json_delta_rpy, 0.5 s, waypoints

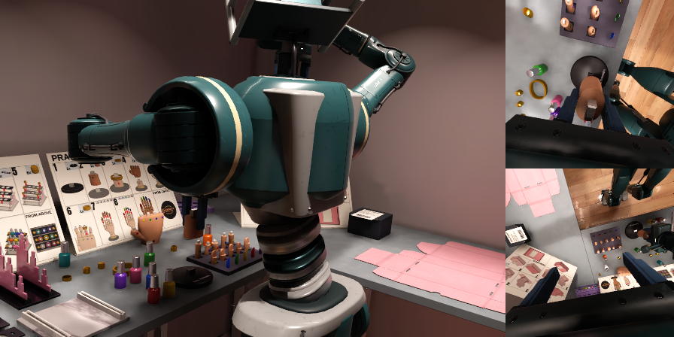R 280 -404 497, 0 0 -100, 0 100 0, 110. L 350 -119 153, 0 0 -100, -100 -1 0, 37. Base. Camera -479 772 527, 58 -79 -18, -79 -60 7

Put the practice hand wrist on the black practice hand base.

{"right": {"position": {"x": 0.0, "y": -0.2, "z": -0.3}}, "left": {"position": {"x": -2.5, "y": 0.0, "z": -66.7}, "rotation": {"roll": -0.1, "pitch": -0.1, "yaw": 0.0}, "grip": 0.23}}
